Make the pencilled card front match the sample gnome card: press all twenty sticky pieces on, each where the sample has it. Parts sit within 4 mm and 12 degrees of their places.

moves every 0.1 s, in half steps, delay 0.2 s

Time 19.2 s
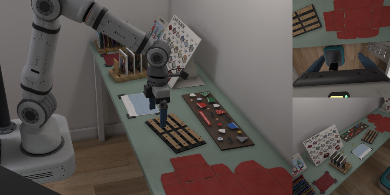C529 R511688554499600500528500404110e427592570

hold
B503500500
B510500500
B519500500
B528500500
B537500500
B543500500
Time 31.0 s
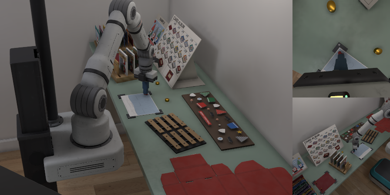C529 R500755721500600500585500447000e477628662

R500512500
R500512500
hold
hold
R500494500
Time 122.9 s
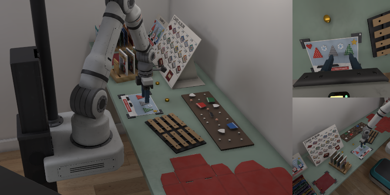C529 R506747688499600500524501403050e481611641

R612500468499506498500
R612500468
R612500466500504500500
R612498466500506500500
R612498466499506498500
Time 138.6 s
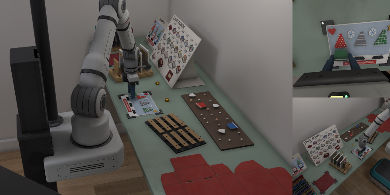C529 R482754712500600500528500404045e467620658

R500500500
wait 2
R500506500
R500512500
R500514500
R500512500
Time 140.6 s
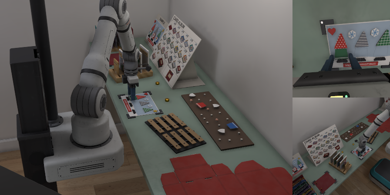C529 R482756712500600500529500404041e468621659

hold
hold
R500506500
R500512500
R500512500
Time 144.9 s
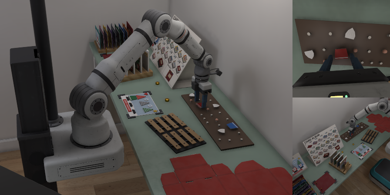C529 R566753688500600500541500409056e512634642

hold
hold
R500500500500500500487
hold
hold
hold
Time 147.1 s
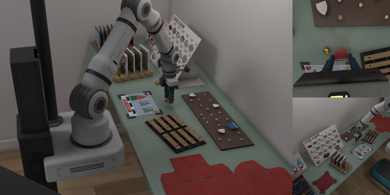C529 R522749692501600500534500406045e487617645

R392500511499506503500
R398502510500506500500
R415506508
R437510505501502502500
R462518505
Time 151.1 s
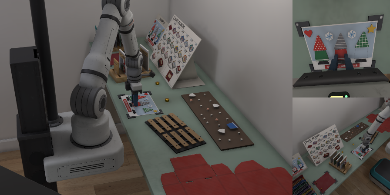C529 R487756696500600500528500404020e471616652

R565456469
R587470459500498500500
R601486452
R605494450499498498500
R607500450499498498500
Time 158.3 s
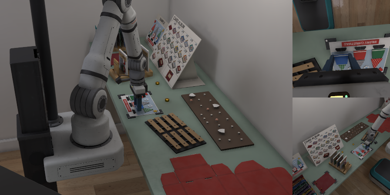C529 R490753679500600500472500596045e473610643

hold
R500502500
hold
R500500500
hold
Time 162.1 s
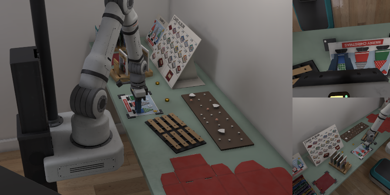C529 R491756679500600499474500596021e475612645

R574456505502538499500
R600470507500552500500
R619486510498562501500
R628494510500568500500
R633498509500570500500
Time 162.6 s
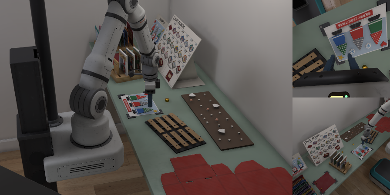C529 R512747681500600500511500599041e483610639

R634500511500570500500
R634500511499570498500
R634500511499570498500
R634498511502570499500
R632500512502570499500
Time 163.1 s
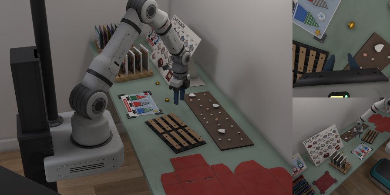C529 R543747684500600500563501577041e497618639

R627500511499568498500
R619500510499564498500
R601502509502554499500
R576504506502540499500
R546506505499524498500
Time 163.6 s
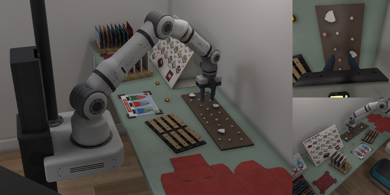C529 R578747687499600500597501523041e516637640

R524508503499514498500
R510506501
R502504499
hold
R498502501
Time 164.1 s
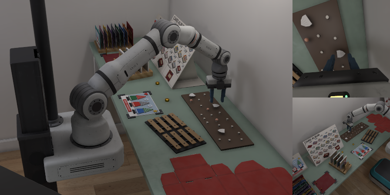C529 R585749688500600500600500510041e520643640

hold
hold
R500498500
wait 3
R500510500
R498522501
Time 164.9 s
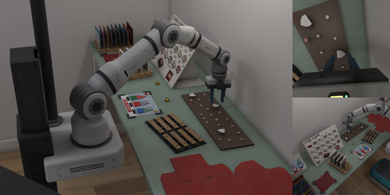C529 R585749688500600500599500510041e520643640

R498528501
R497524499
R499516498
R500508500
hold
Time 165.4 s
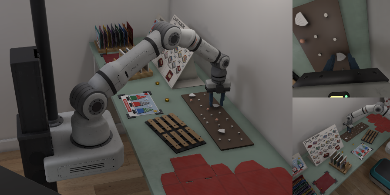C529 R585755688500600500599500510041e521646641

R500500500
R500500500500500500487
hold
hold
hold
hold
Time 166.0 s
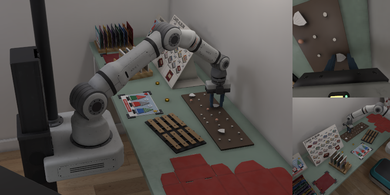C529 R585755688500600500599500510031e521647641

hold
R500484500
R497472499502502499500
R481472503502516499500
R461484508500532500500
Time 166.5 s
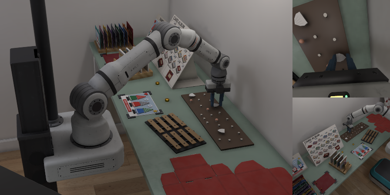C529 R585752688500600500600500510030e520645641

R434490518501554502500
R411492521501574502500
R397494524501586502500
R394498526500588500500
R394500526501590502500
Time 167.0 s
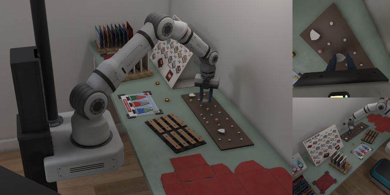C529 R567749692500600500591500458030e511634643

R394500526501590502500
R395500525501590502500
R394500526501590502500
R393500525501590502500
R393500525501590502500
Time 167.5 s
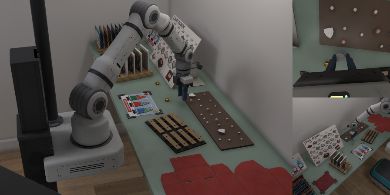C529 R539749699501600500532500405030e497625647

R395500525501590502500
R395500525501590502500
R394500526501590502500
R394500526501590502500
R395500525501590502500
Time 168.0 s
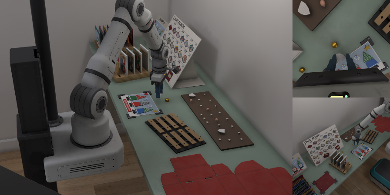C529 R511750705501600500453500412030e482620652

R399500523501586502500
R413504520501574502500
R431508515501558502500
R457514510501538502500
R478518505501520502500
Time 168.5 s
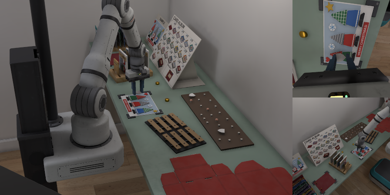C529 R487750711500600499407500463030e469619655

R492514502
R498510501500502500500
hold
R500502500
hold
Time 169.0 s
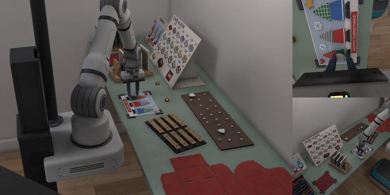C529 R484754712500600500404500472030e468620658

hold
R501506502
R501510502
R501514502
R500512500
R499508498
R499504498500500500504
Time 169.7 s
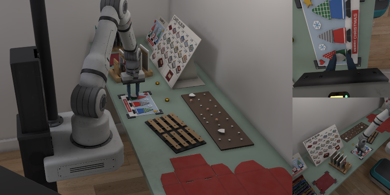C529 R484756712500600500404500472030e469622659

R500502500
hold
hold
hold
hold
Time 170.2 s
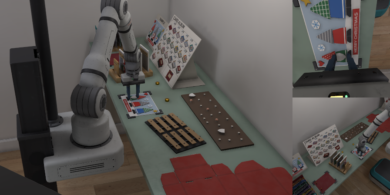C529 R484757712500600500404500472034e469622659

R500492500
R500488500500500500474
R499490498
hold
hold
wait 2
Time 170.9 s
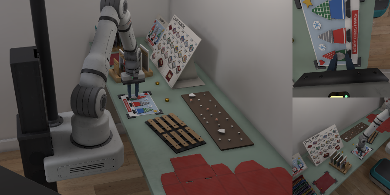C529 R484755712500600500404500472015e469621658

hold
R500506500
R500512500
R500512500
R500508500
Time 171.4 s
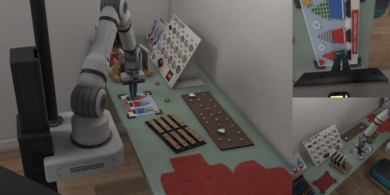C529 R484756712500600500404500472006e469622659

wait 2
R500496500
R503484501500500500535
R521466500500498500500
R546454500500496500500
R578460501500492500500
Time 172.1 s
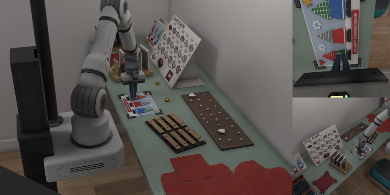C529 R485754712500600500404500472006e469620657

R600474500500490500500
R612486500500490500500
R615494501500490500500
R615498501499488498500
R615500501499488498500
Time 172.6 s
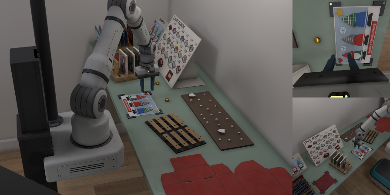C529 R508747712500600500406500465041e481622654

R615500501502488499500
R615500501502490499500
R612498500499490498500
R607500501499490498500
R594502501499490498500
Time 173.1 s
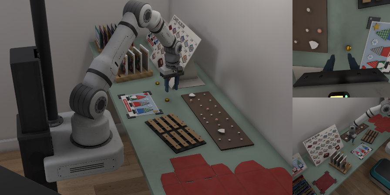C529 R535747713499600500410500456041e494629653

R575504500500492500500
R548506501
R525508500502498499500
R510506501
R503504501
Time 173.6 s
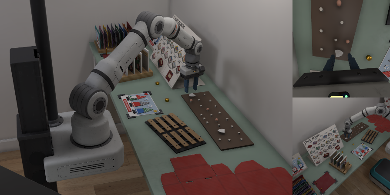C529 R558748713499600500414499449041e506640653

hold
hold
R500500500
hold
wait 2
R496510500
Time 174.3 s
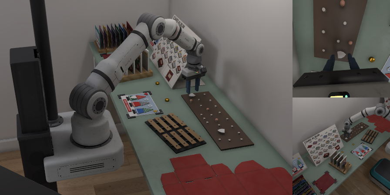C529 R559749713500600500414500449041e506641653

R496522500500498500500
R496528500
R498524501
R500516500
R500508500
hold
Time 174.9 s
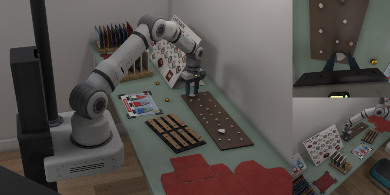C529 R558754713500600500414500448041e507643654

R500500500
R500500500500500500487
hold
hold
hold
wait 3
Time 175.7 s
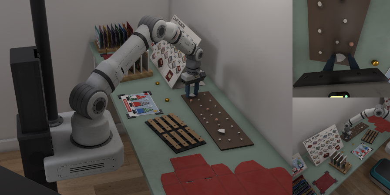C529 R558755713500600500414500448041e507644655

hold
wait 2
R500486500
R497472499
R481472494500502500500
R458484489500504500500
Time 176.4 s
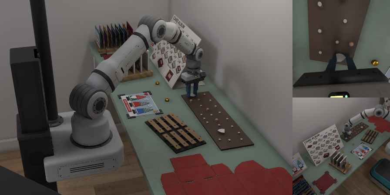C529 R558753713500600500414500448030e506642654

R429490482500508500500
R405492477500510500500
R393496474500512500500
R393498474498512501500
R392500473498512501500
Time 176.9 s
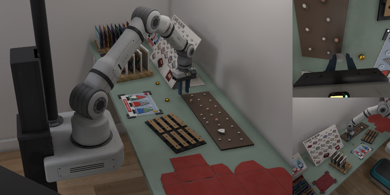C529 R544749710500600500412500453030e499632652

R390500474500512500500
R390500474500512500500
R393500474501510502500
R394500473499510503500
R400502475499512503500
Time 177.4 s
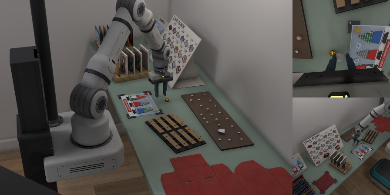C529 R513749702501600500407501464030e482618649

R413506479500510500500
R431510483500506500500
R456514490499504503500
R477516495
R492514498500502500500
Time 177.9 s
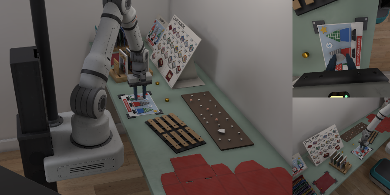C529 R490751696501600500404501471030e472614649

R497508499
R500504500500500500500
hold
hold
hold
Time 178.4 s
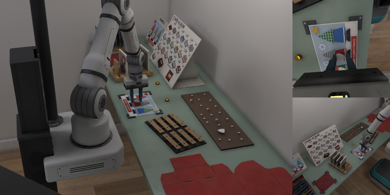C529 R489753696500600500404500472030e472615650

R500506500
R502512499
R502514499
R500512500
R500508500
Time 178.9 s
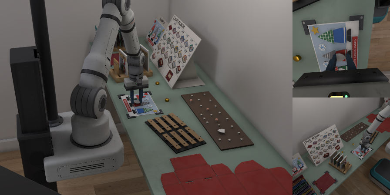C529 R489755696500600500404500472030e472616652

R500504500500500500504
hold
hold
hold
hold
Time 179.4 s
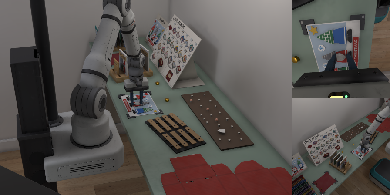C529 R489757696500600500404500472034e472617652

hold
R500494500
R500488500500500500474
R500490500
hold
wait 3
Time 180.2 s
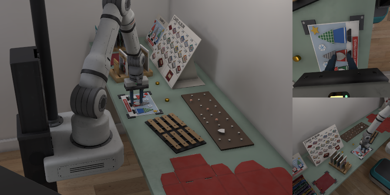C529 R489755696500600500404500472034e472616651

hold
hold
hold
hold
hold
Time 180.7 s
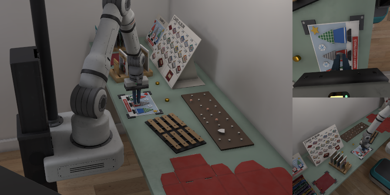C529 R489755696500600500404500472007e472616651

R500506500
R500512500
R500512500
hold
hold
R500498500
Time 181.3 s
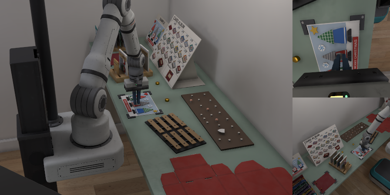C529 R489756696500600500404500472007e472617652

R504486498500498500533
R518466488500494500500
R541454471500486500500
R572460452500476500500
R595474437500468500500
R607486428500464500500
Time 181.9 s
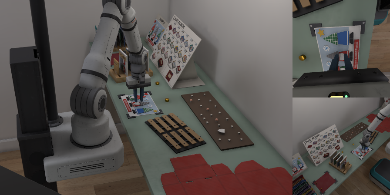C529 R495749692500600500406500465026e475611644

R610494426499462498500
R612498425499460498500
R614500424499460498500
R615500423499460498500
R614500424499460498500
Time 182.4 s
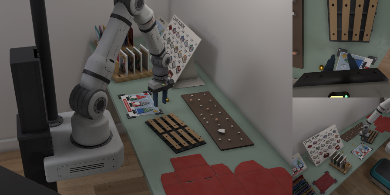C529 R523747673499600501423500436040e490610633

R614500424499460498500
R614500424498462496500
R614500424496462497500
R612500425497460499500
R612500425499460498500
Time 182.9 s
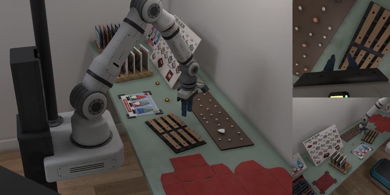C529 R549746655500600501447501415040e502613624

R607500428499464498500
R590502439499468498500
R573504453499474498500
R545506471499484498500
R524508485499492498500
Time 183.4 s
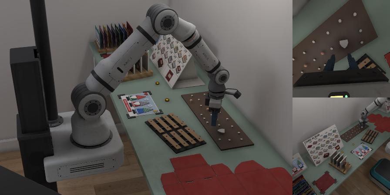C529 R579747636500600501481500402040e518622612

R509506495
R504504498
hold
R498502501
R498502501
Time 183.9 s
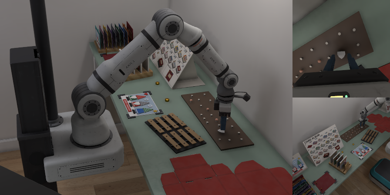C529 R584748633500600500486500401040e520624612

hold
hold
hold
R498510501500502500500
R498522501500504500500
R498526501
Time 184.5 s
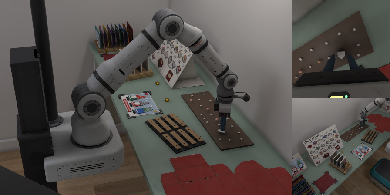C529 R584749633501600500486500401040e521624612

R500522500
R500516500
R500510500
hold
hold
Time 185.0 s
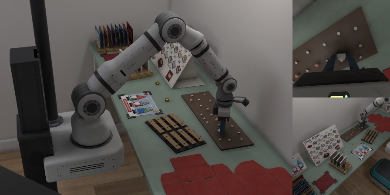C529 R583755633500600500484500401040e523627613

R500500500500500500488
R500500500
hold
hold
hold
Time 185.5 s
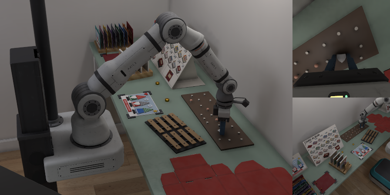C529 R583755633500600500484500401029e523628613

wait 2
R500486500
R498472501
R483472507500498500500
R467482516500496500500
R447490529500492500500
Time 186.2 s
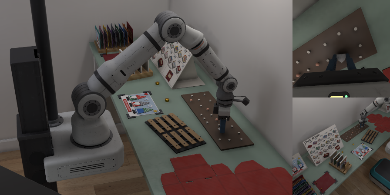C529 R583751633501600500485500401029e521625612

R428494539500490500500
R414496547500488500500
R407498551501486502500
R403500551499486503500
R402500554500486500500
